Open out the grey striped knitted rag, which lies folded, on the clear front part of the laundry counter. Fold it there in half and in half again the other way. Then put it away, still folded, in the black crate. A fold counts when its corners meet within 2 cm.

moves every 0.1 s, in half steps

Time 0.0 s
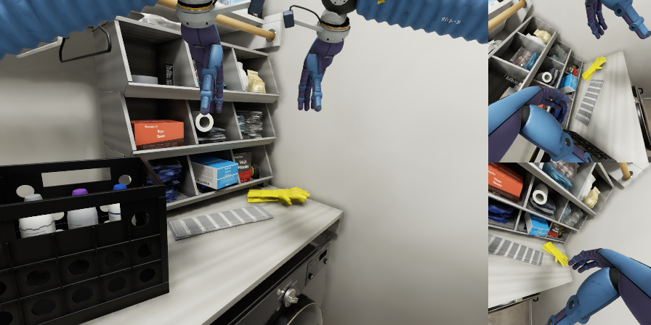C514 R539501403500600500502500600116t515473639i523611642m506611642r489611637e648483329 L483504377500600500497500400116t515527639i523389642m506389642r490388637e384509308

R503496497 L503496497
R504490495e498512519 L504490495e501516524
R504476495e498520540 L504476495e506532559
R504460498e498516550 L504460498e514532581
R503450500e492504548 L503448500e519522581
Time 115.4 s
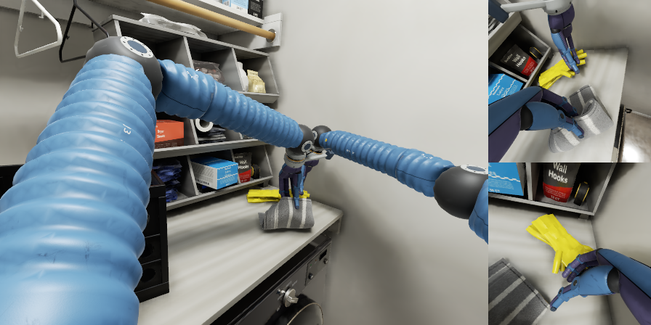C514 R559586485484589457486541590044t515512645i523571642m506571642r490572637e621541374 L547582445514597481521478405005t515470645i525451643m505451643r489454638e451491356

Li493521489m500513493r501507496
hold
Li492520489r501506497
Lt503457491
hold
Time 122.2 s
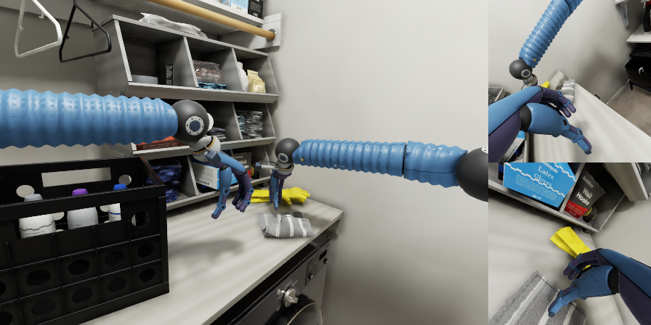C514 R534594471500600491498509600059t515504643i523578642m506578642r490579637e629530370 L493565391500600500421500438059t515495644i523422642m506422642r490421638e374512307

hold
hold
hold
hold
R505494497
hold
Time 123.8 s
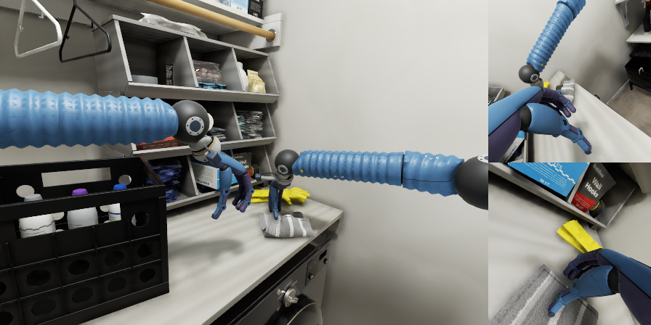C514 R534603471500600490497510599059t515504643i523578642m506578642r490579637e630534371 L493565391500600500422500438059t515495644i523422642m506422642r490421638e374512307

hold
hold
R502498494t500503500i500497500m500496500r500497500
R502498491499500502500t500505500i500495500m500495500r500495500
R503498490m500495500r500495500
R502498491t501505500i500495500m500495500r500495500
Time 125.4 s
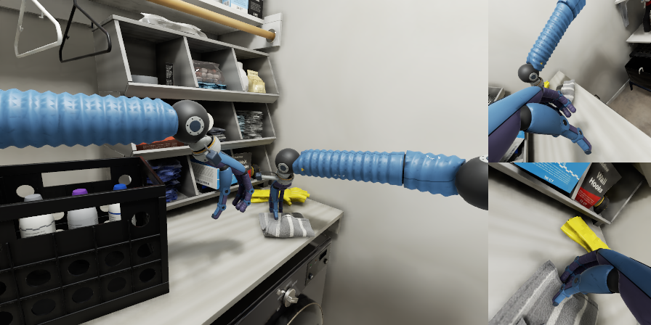C514 R535603467501599484497516599024t515521644i523561642m506559643r490558637e630535371 L493565391500600500422500438059t515495644i523422642m506422642r490421638e374512307

R502498491494500501500t500505500i500495500m500494499r500495500
R502500491493500499500t500505500i500495500m500494499r500495500
R502498494493500499500i500495500m500493499r500495500
R502498494493500499500t501505500i500495500r500495500
R501498496494500501500t501505500i500494500m500494500r500495500
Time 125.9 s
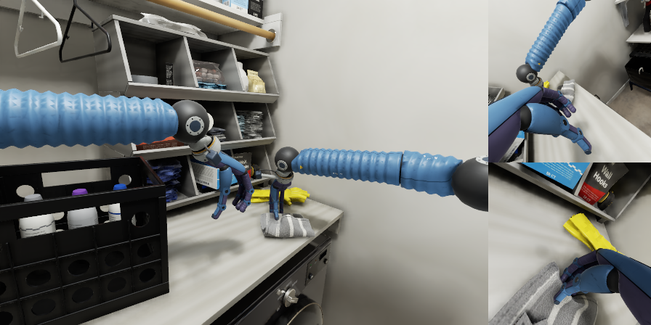C514 R535603465501597477497523597014t514524644i523554643m506551642r490550638e629535371 L493565391500600500422500438059t515495644i523422642m506422642r490421638e374512307

Rt501505500i500494500m500494500r500495500
R503498497t501505500i499493500m500494500r500495500
Rt501500500i499493499m500493499r500495500
Ri499492499m500493499
Rt501508500i499495497m499496497
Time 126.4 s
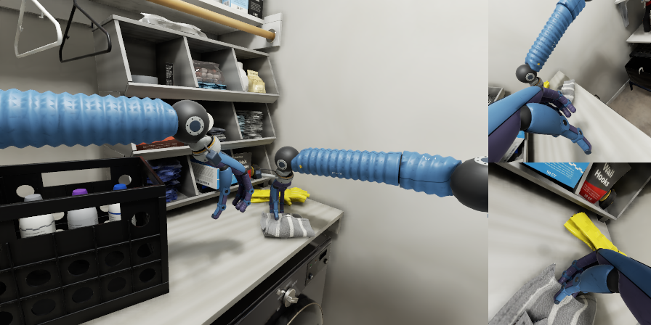C514 R535603465501597476497524597008t514523644i523546643m507545644r490543638e628536372 L493565391500600500422500438059t515495644i523422642m506422642r490421638e374512307

Rt502525499i497489494m499493495
Rt503541495i495483490m499490493
Rt504544493i494480489m499487493
hold
Ri495481489
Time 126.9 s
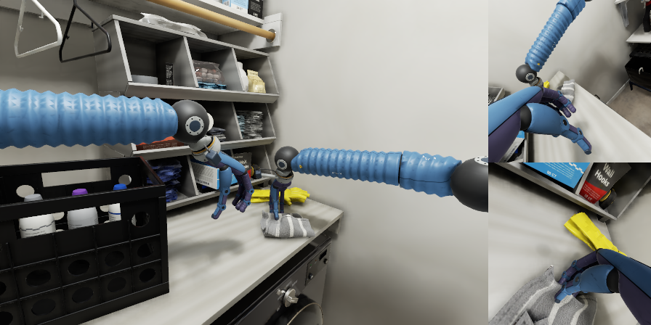C514 R534603465501597476497524597004t513526645i524544642m506546643r489544638e628536372 L493565391500600500422500438059t515495644i523422642m506422642r490421638e374512307

Rt504543492m499487492
hold
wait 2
R508482494500506500500
R515466491500510500500
R520454488500514500500
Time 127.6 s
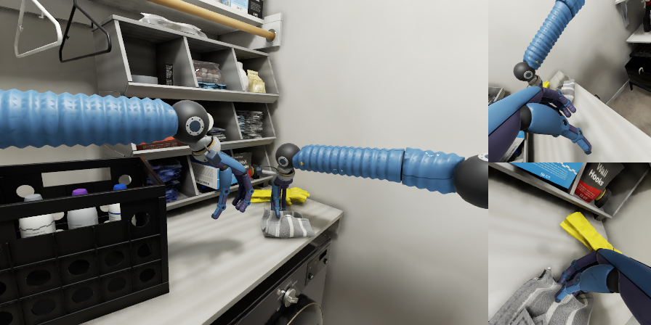C514 R536599464500597476502524597004t513527644i524544642m506547643r489544638e629534371 L493565391500600500422500438059t515495644i523422642m506422642r490421638e374512307

R521450487500516500500
R521450487500516500500
R519450487500516500500t505543493
R516460487500514500500
R513470490500510500500
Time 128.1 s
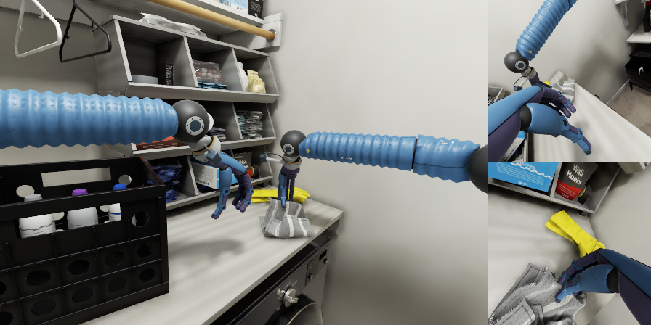C514 R540588461496597476515524596004t513527644i524544642m506547643r489544639e633527369 L493565391500600500422500438059t515495644i523422642m506422642r490421638e374512307

R509482495m500486492
hold
hold
Rr501493496
hold
R500500500500496500500
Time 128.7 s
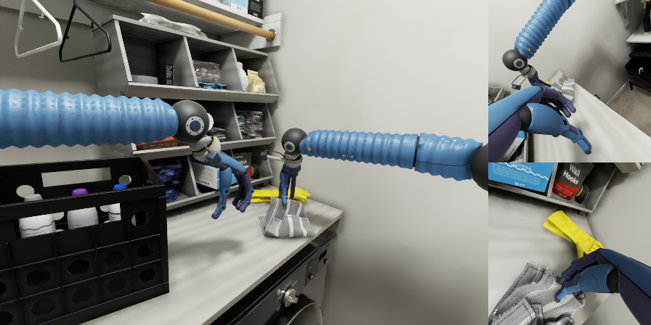C514 R541587461496597476516524596004t514527645i524544642m509546643r490543638e634526368 L493565391500600500422500438059t515495644i523422642m506422642r490421638e374512307

R495508503503490500500
R487520510506482499500
R480530515507476501500
R480532515509472502500
R483530512510474500500
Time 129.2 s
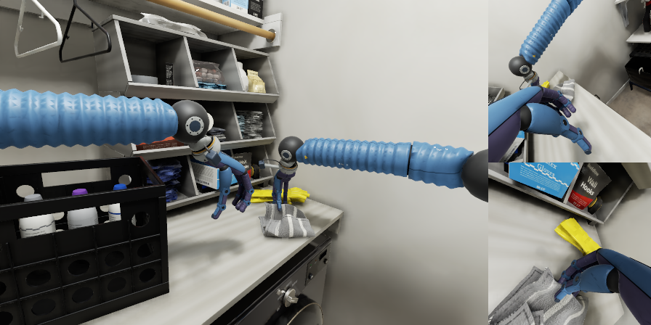C514 R536595465500598481497519598004t514527645i524545642m509546643r490543638e632530370 L493565391500600500422500438059t515495644i523422642m506422642r490421638e374512307

R486528504510480500500
R490526497512484502500
R495522491513488503500
R499514486513490503500
R500506484512494502500
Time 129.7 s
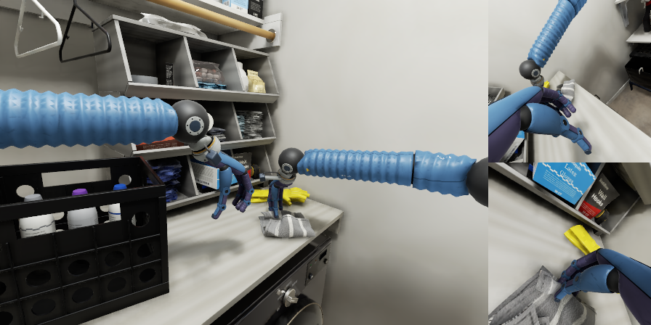C514 R534601465501600492484508598004t515527645i524545642m509547643r490543637e635534370 L493565391500600500422500438059t515495644i523422642m506422642r490421638e374512307

R498502480509496502500e511498496
R498502480509496502500i493480489e511498496
R501502486512498502500e510500498
R503504490509500502500
Rt503543492
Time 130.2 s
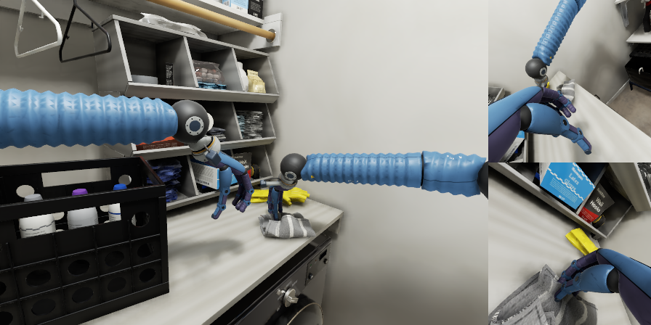C514 R533602462500600500482500598004t515527645i524545643m509546643r490542637e640532368 L493565391500600500422500438059t515495644i523422642m506422642r490421638e374512307

hold
Rm497486493
hold
R501500496r500496498
R502500494502500501500t502527497i496492493m497496496r499506500
R502498494504500501500t501499501i499514499m498514499r499517501
R504498495504500501500t500479500i500524500m499524500r500530501
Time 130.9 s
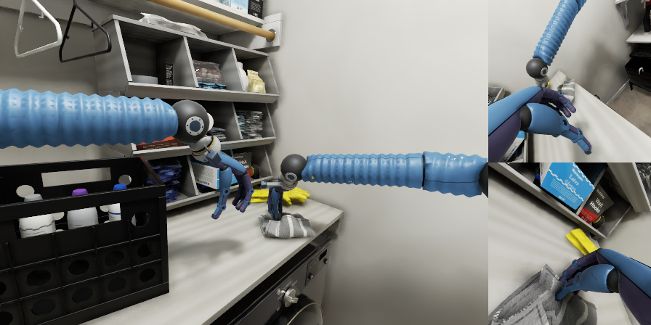C514 R533602462500600501482499598006t514530644i523551642m507551642r489550638e640532368 L493565391500600500422500438059t515495644i523422642m506422642r490421638e374512307

R504496498504500501500t501473499i500526500m498528500r501523500
R503496497504500501500t500472497i499521500m499518500
R503496497506500502500t500482496i499510499m499508499r500509499
R503496500506500502500t500489498
R502494501504500501500
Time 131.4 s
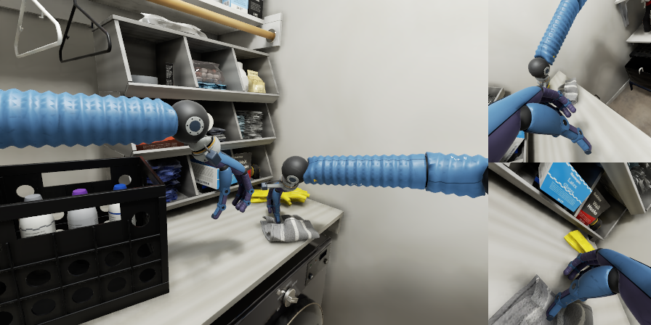C514 R533602462499600506482494598065t515498642i523578642m506578642r490578637e642532367 L493565391500600500422500438059t515495644i523422642m506422642r490421638e374512307

R500494503503500500500t500497499
R502494504t500501499
R502496504t500504500
R502496504t500504500
R500494503t499503500
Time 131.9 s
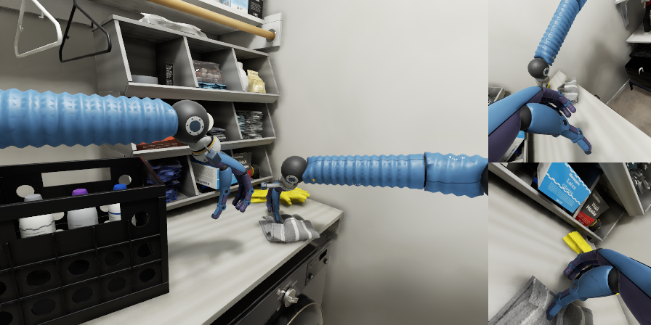C514 R533601464499600507482493598062t515501643i523578642m506578642r489579637e641532368 L493565391500600500422500438059t515495644i523422642m506422642r490421638e374512307

R502494504t499502500
hold
Rt500501499
R501496498
Rt500500499
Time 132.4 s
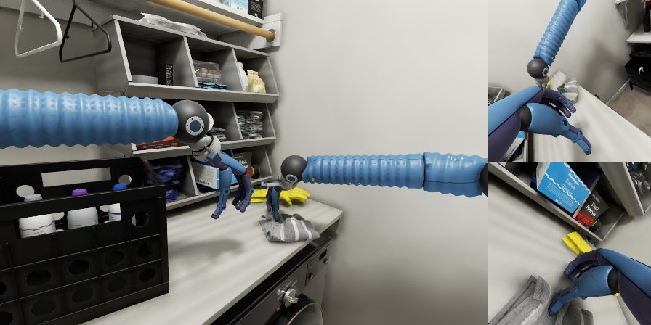C514 R533601465499600507482493598057t515506644i523578642m506578642r489579637e640532368 L493565391500600500422500438059t515495644i523422642m506422642r490421638e374512307

Rt500498499
hold
R503494497
R502476501496502499500t499497499
R504458508491502498500
R517454511488504498500
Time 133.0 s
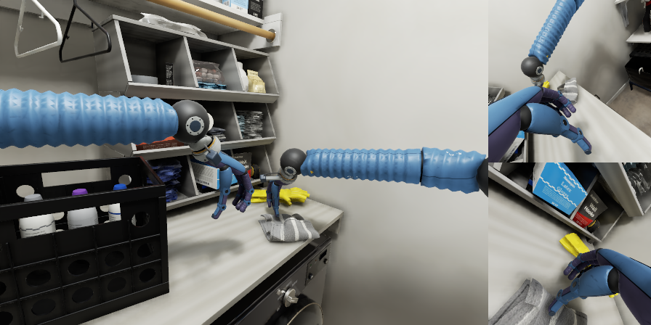C514 R533596466500600503483498599058t515506644i523578642m506578642r489579637e639531368 L493565391500600500422500438059t515495644i523422642m506422642r490421638e374512307

R534464512486506499500t500499500
R550480512486506499500
R556494510488506498500
R552500506490506500500
R539500503493504499500
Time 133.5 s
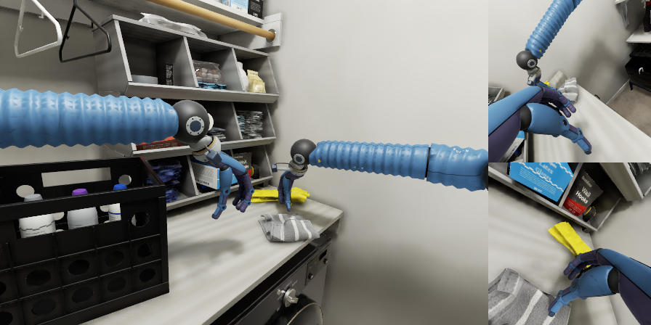C514 R545593469500600491489509599058t515505643i523578642m506578642r489579637e641530367 L493565391500600500422500438059t515495644i523422642m506422642r490421638e374512307

R521498499
hold
hold
hold
hold
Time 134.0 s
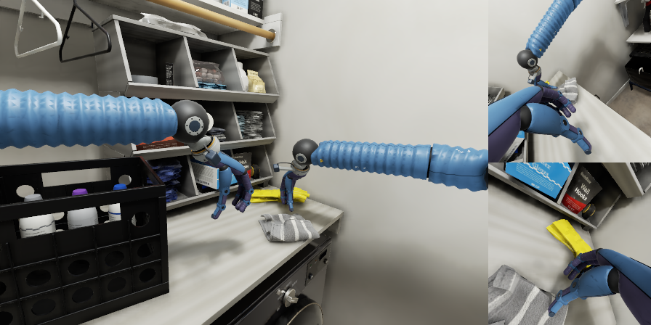C514 R546593469501600491489509599058t515505643i523578642m506578642r489579637e642530367 L493565391500600500422500438059t515495644i523422642m506422642r490421638e374512307

R500510487500492500500
R499524476500484500500
R497530472500482500500
R496528476500484500500
R498528483500490500500
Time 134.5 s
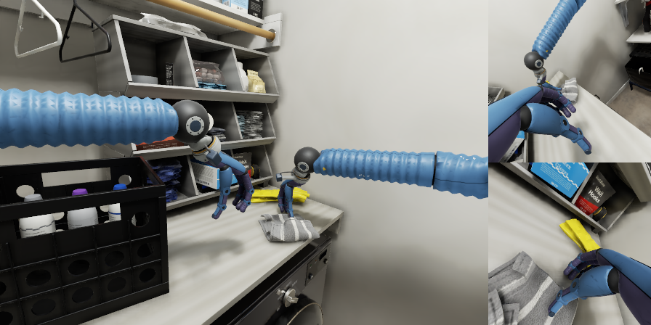C514 R546600464503600491477510597058t515505643i523578642m506578642r489579637e646534367 L493565391500600500422500438059t515495644i523422642m506422642r490421638e374512307

R499526492
R501514496499498502500
hold
hold
R503498497
Rt501502500i500499500m500499500r500498500
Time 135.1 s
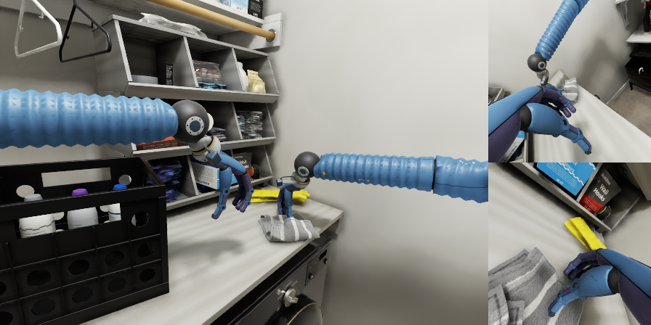C514 R545603463502599490475510596058t514505643i523578642m506578642r489579637e646536367 L493565391500600500422500438059t515495644i523422642m506422642r490421638e374512307

R504498495t501505500i500496500m500495500r500495500
R504498493
R505498491500500500500t500505500i500496500m500495500r500495500
R504498493498500499500t500505500i500496500m500495500r500495500
R504498493t500505500i500496500r500495500
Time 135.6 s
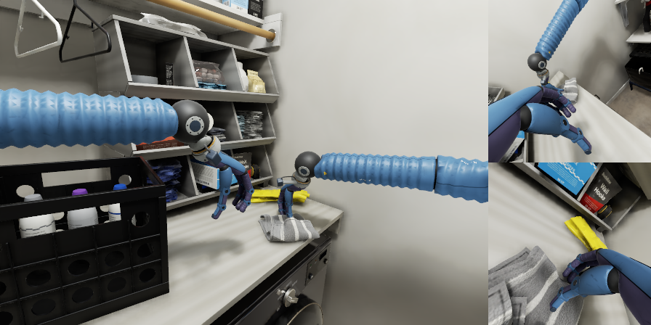C514 R546603462503599489475511596044t515512644i523572642m506570642r489571637e647536367 L493565391500600500422500438059t515495644i523422642m506422642r490421638e374512307

R502498491498500499500t500505500i500496500m500495500r500495500
R505498491t500505500i500496500m500496500r500495500
R504498493497500500500t500505500i500496500m500496500r500495500
R504500493t500505500i500496500m500495500r500495500
R502500491497500500500t500505500i500496500r500495500
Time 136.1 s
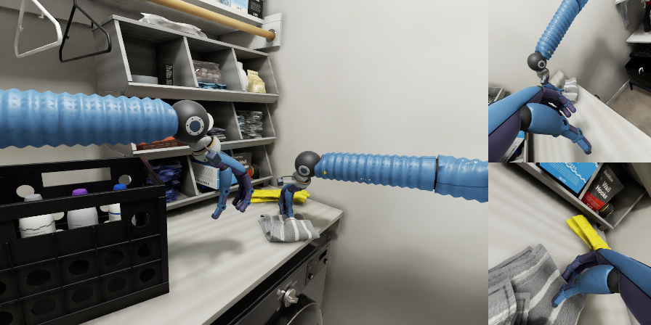C514 R546603461503599487475514596032t515518644i523566642m506564642r490563637e647536367 L493565391500600500422500438059t515495644i523422642m506422642r490421638e374512307

R503498490497500500500t500505500i500496500m500495500r500495500
R504498493496500499500t500505500i500496500m500495500r500495500
R504500493496500499500t500505500i500496500m500495500r500495500
R502500491496500499500t500505500i500496500m500495500r500495500
R504500493494500498500t500505500i500496500m500495500r500495500
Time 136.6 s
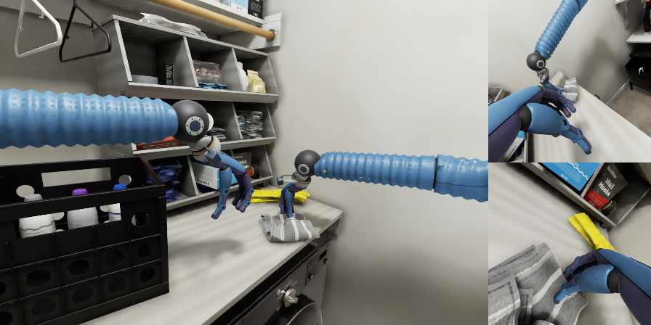C514 R546603459504598483476518595019t514524644i523560642m506557642r490555637e647536367 L493565391500600500422500438059t515495644i523422642m506422642r490421638e374512307

R504500493494500498500t500505500i500496500m500495500r500495500
R504500493493500499500t500505500i500496500m500495500r500495500
R502500494493500499500t500505500i500496501m500494500r500495500
R502500494494500498500i500495500m500494499r500495500
Rt501500500i500494500m500494499r500495500
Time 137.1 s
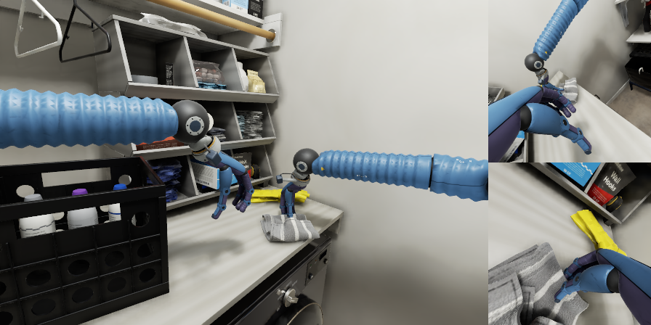C514 R547603458506597477476524594012t514526644i523555643m506552643r489547638e645536367 L493565391500600500422500438059t515495644i523422642m506422642r490421638e374512307

Ri500493499m500498499r500495500
Ri500493499r500495500
Rt501500500i500493499
Ri499493499
Ri499492499
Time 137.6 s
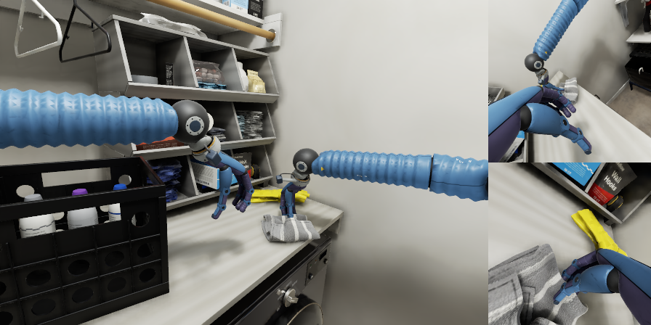C514 R547603458506597477476524594012t515523644i524549643m506551643r489542638e645536367 L493565391500600500422500438059t515495644i523422642m506422642r490421638e374512307

Rt500501500i499492499
Rt501510500i498493496m500496498r500500499
Rt502527498i496487492m500492496
Rt503542495i494481488m499489494
Rt503544494i494480489m499488494r500499500
Rt504543493i494479488
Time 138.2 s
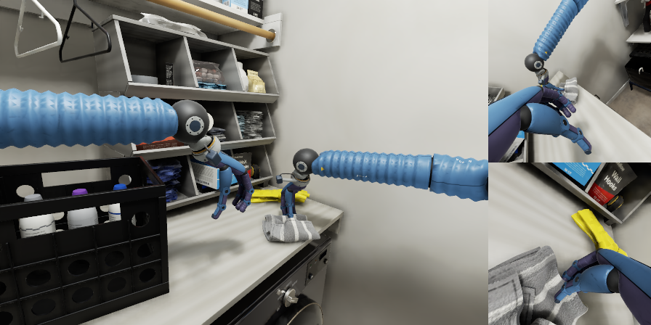C514 R547603457506597477476524594007t513526645i521546642m506550642r489543638e645536367 L493565391500600500422500438059t515495644i523422642m506422642r490421638e374512307

R503498500
hold
hold
hold
R503474497502498501500e492488501
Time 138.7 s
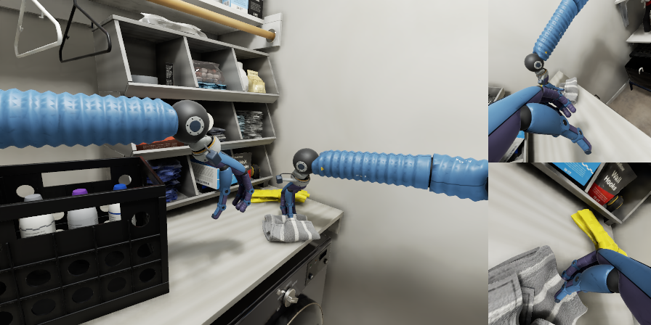C514 R547603458506597477476524594007t514526644i523546642m506550642r489543638e644536367 L493565391500600500422500438059t515495644i523422642m506422642r490421638e374512307

R503450497502496501500
R503430497503494503500m500487494
R502424494503492503500t504542493
R502418491504492501500
R501420486504490501500
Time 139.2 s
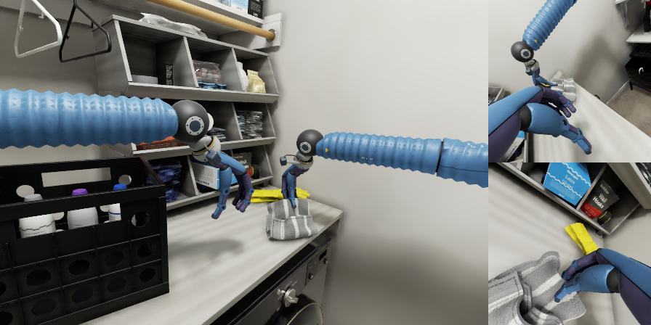C514 R547585457507598480470521593007t514527644i524546642m507550643r489543638e646528365 L493565391500600500422500438059t515495644i523422642m506422642r490421638e374512307

R499416476503486503500
R497410466505482504500
R496412461506480502500
R497412456506480502500i494478488e516470484
R495420449505478504500m498486493e520474482
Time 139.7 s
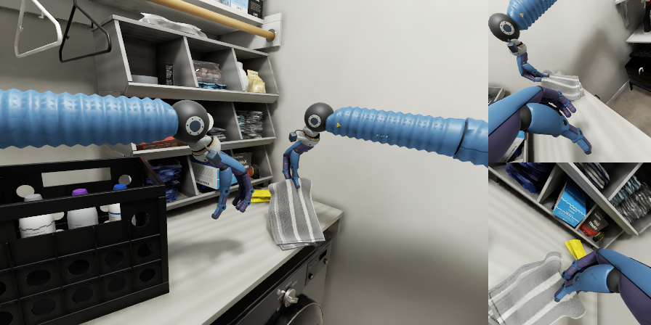C514 R545563448507599486454515588006t515527644i523547643m507550643r489543638e651520361 L493565391500600500422500438059t515495644i523422642m506422642r490421638e374512307

R495426447505478504500i494478488
R494444441505476504500
R493456440506476505500
R495470447505480504500
R496476461503484503500
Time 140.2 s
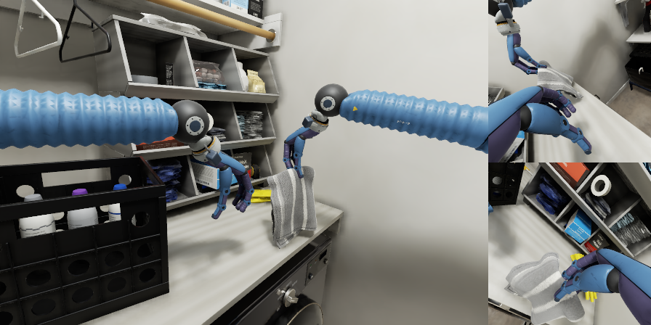C514 R543552435506600493438509578006t515527645i523547643m506550643r489543638e659516356 L493565391500600500422500438059t515495644i523422642m506422642r490421638e374512307

R498486477
hold
R503498497499500502500
hold
hold
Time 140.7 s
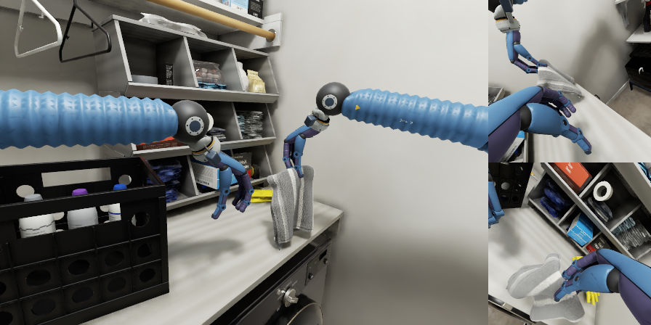C514 R543551433506600493436509576006t516527645i523547643m506550643r489543638e660516356 L493565391500600500422500438059t515495644i523422642m506422642r490421638e374512307

hold
hold
hold
hold
hold
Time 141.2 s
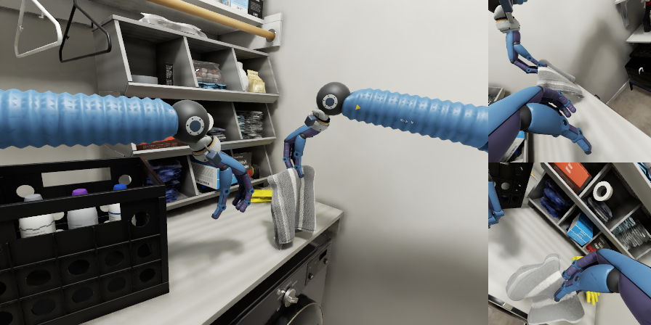C514 R543551433505600493436509576006t516527645i523547643m506550643r489543638e660516356 L493565391500600500422500438059t515495644i523422642m506422642r490421638e374512307

hold
hold
hold
hold
hold
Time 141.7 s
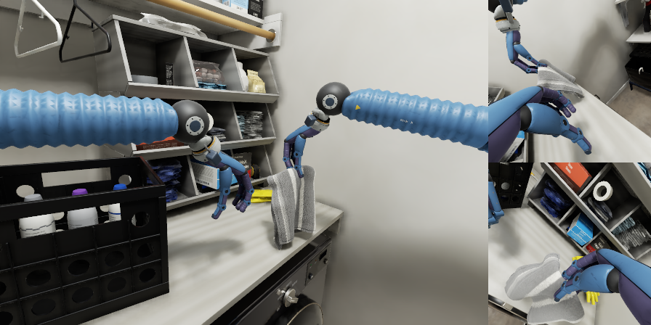C514 R543551433505600493436509576006t516527645i523547643m506550643r489543638e660516356 L493565391500600500422500438059t515495644i523422642m506422642r490421638e374512307

hold
hold
hold
hold
hold
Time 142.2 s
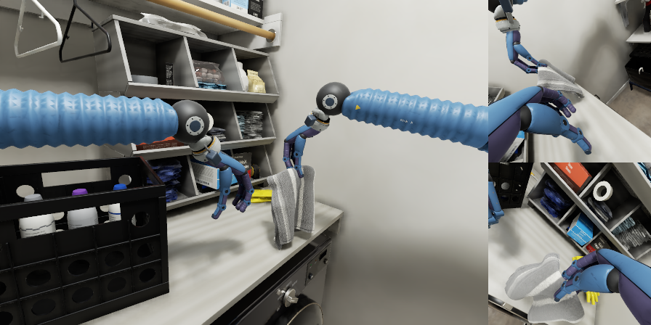C514 R543551433505600493436509576006t516527645i523547643m506550643r489543638e660516356 L493565391500600500422500438059t515495644i523422642m506422642r490421638e374512307

hold
hold
hold
hold
hold
hold
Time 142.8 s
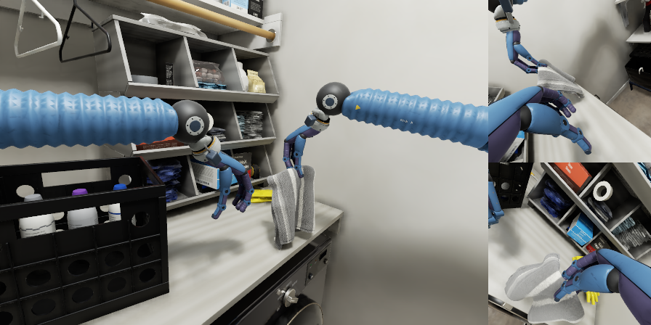C514 R543551433505600493436509576006t516527645i523547643m506550643r489543638e660516356 L493565391500600500422500438059t515495644i523422642m506422642r490421638e374512307

hold
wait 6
R493508515497500497500
R484520536494502495500
R476530548492504494500
R474534551492504494500e433510531
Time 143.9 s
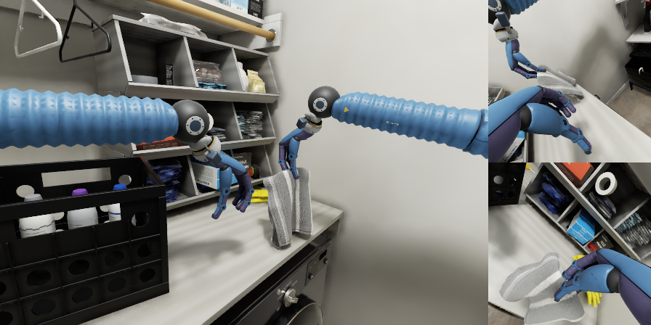C514 R540555440508599489437514577006t515527645i523547643m506550643r489543638e652518360 L493565391500600500422500438059t515495644i523422642m506422642r490421638e374512307

R475540549492504494500
R476544548494504495500
R479552545497504495500
R480556543498504496500
R481556542497504497500
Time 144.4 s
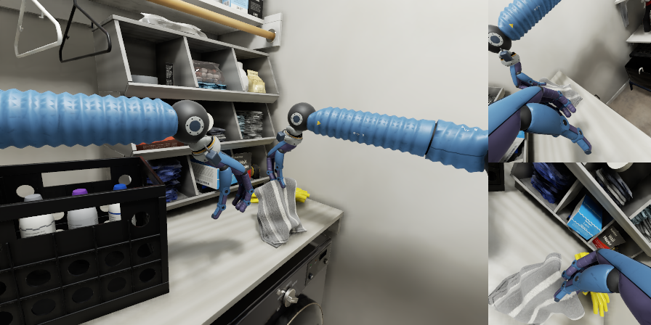C514 R533569453513598483441521578006t515527644i523546643m506550643r489543638e637523366 L493565391500600500422500438059t515495644i523422642m506422642r490421638e374512307

R481552539498504499500
R481552533498504499500
R483548527500504500500
R485540521
R492530516503502500500
